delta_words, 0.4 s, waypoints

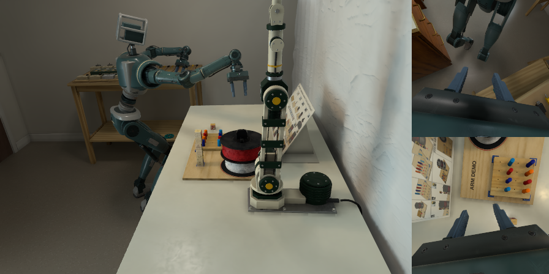R 150 548 1646, 6 94 -34, -98 -1 -21, 56. L -262 633 2477, -39 82 -42, -73 0 69, 56. Base. Camera 786, -3 44 90, 100 6 0

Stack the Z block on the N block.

R near 1 tipaway 0 L near 1 tipaway 0 B530508546
